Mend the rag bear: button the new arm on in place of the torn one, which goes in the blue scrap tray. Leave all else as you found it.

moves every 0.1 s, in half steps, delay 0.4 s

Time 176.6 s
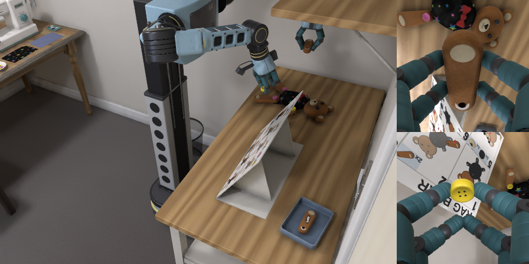C540 R553673514531595508471501596017t519483630i519516630m481506627r481494626e471610474 L605677587497600501593504464028t519522630i519478631m481479631r481521630e581619660

L491500445499510498500 B500502523
L491500445498510501500 B500502522
L489498446498512501500 B500502521
L488498449497510499500 B500502521
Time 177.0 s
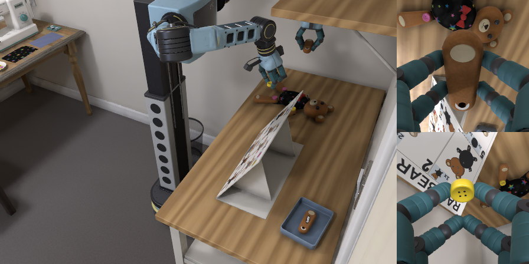C540 R559673521530595510464501593017t519483630i519516630m481506627r481494626e481610475 L605677587497600501593503464028t519522630i519478631m481479631r481521630e579618660

L490498452499510498500 B500502520
L492498456499510498500 B500502518
L492498458500510500500 B500502517
L493500460500508500500 B500502516
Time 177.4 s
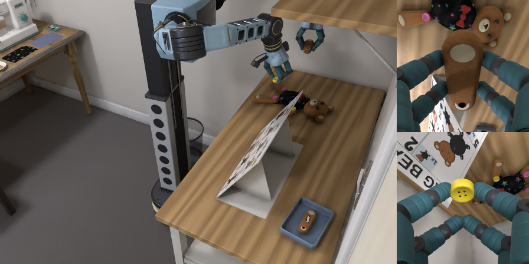C540 R564673527529595512458501591017t519483630i519516630m481506627r481494626e489610477 L605677587497600501593504464028t519522630i519478631m481479631r481521630e577618659

L492500463499506498500 B499501515
L492500467499506498500 B499501514
L492498470499506498500 B500501513
L494498474500506500500 B500501511
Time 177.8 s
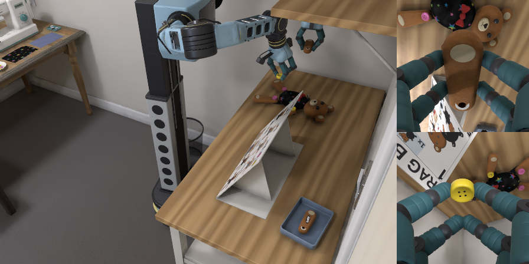C540 R568673533529595514453501588017t519483630i519516630m481506627r481494626e495610478 L605677586497600501593503464028t519522630i519478631m481479631r481521630e576618658

L496498477498506501500 B500501509
L496498481 B500501508
L496498486499502498500 B500501506
L497500490499502498500 B500500505
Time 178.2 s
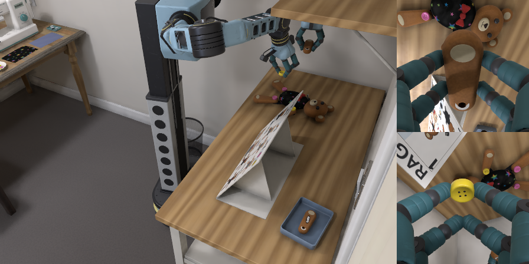C540 R571673538528595515449501586017t519483630i519516630m481506627r481494626e501610480 L605677586497600501593503464028t519522630i519478631m481479631r481521630e574618657

L494500494
L495498496500502500500e499494491 B500500501
hold
L498498501
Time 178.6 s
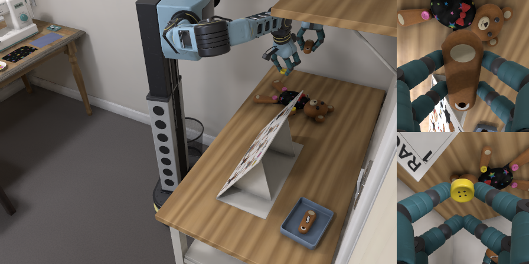C540 R572673540528595516447501585017t519483630i519516630m481506627r481494626e503610481 L605677586497600501593503464028t519522630i519478631m481479631r481521630e573618656

hold
hold
B500500502
B501503514
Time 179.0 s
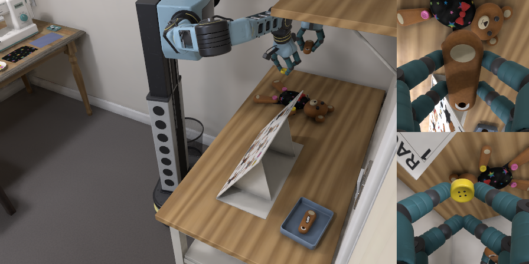C540 R572673541528595516447501585017t519483630i519516630m481506627r481494626e504610481 L605677585497600501593503463028t519522630i519478631m481479631r481521630e573617656

B502507532
B503510547
B503511553
B503510550
B503508538
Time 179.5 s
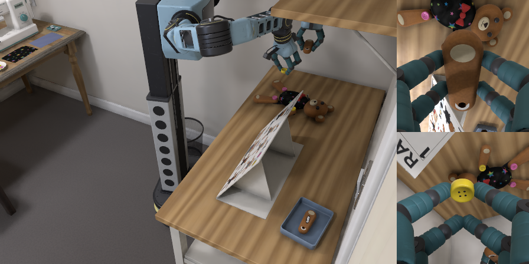C540 R574673544527595517444501583017t519483630i519516630m481506627r481494626e510610483 L605677589497600501594503466028t519522630i519478631m481479631r481521630e571617662

B502504520
hold
hold
hold
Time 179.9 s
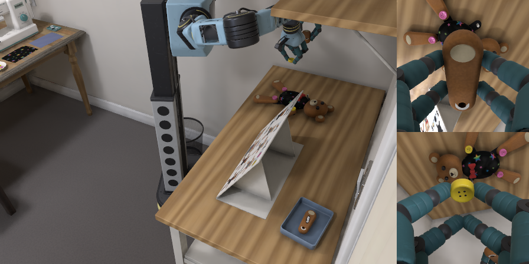C540 R584674563524595520434501575017t519483630i519516630m481506627r481494626e525610492 L608678612497600500598503479028t519522630i519478631m481479631r481521630e565617676

hold
hold
hold
hold
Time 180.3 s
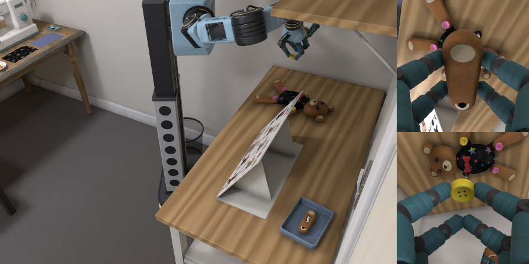C540 R585673566524595521431501572017t519483630i519516630m481506627r481494626e530610494 L608677617497600500598503483028t519522630i519478631m481479631r481521630e563617680

hold
hold
R498504501 L498504501
R498514501e503516501 L497514502e501516497
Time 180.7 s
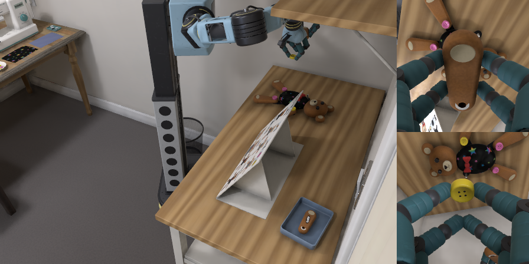C540 R585673567524595521431501572017t519483630i519516630m481506627r481494626e530610494 L608677617497600500598503483028t519522630i519478631m481479631r481521630e563617680

R498528501e503530501 L497528502e501532497
R497542502e503544501 L497542502e501544497
R498554501e504550502 L498554501e501552497
R498560501e504554502 L498560501e501556497
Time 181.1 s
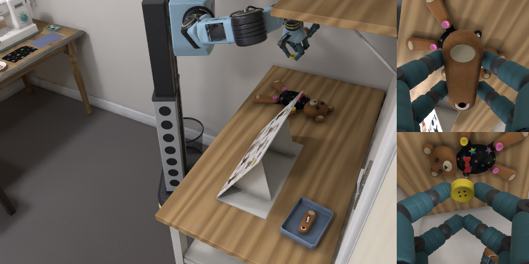C540 R585674567524595521431501572017t519483630i519516630m481506627r481494626e530610494 L608677617497600500598503483028t519522630i519478631m481479631r481521630e563617680

R498558501e504556502 L498558501e501558497
R497552502e503556501 L498554501e501556497
R497550502e503554501 L497550502e501554497
R497552502e503552501 L497552502e502554499
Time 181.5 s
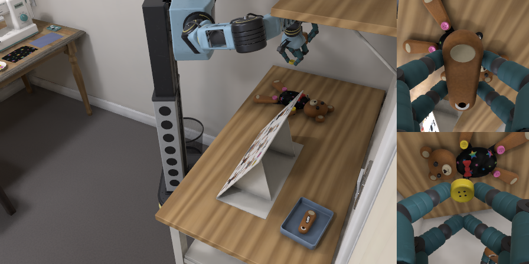C540 R585682567524595521431501572017t519483630i519516630m481506627r481494626e530619494 L608686617497600500598503483028t519522630i519478631m481479631r481521630e563627680

R498548501e503550501 L498548501e501552497
R498548501e503550501 L498548501e501552497
R498546501e501548502 L498546501e501550497
R496550500e501550502 L497548502r500473488e501552497
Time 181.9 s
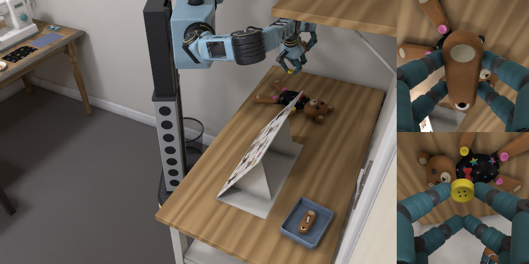C540 R585692567524595521431501572017t519483630i519516630m481506627r481494626e530629494 L608696617497600500598503483028t519522630i519478631m481479631r481521630e563636680

R497550502e501552502 L497550502e501554497
R498548501e503554501 L498548501e501554497
R498540501e501550502 L498542501e501550497
R498528501e501538502 L498528501e501538497
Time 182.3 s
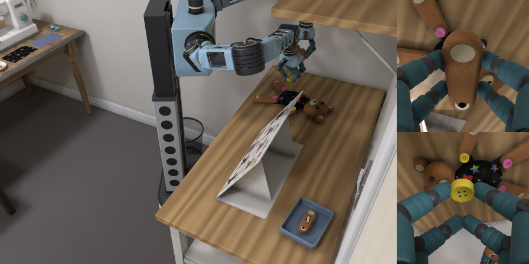C540 R585701567524595521431501572017t519483630i519516630m481506627r481494626e530638494 L608705617497600500598503483028t519522630i519478631m481479631r481521630e563645680

R498514501
hold
hold
hold
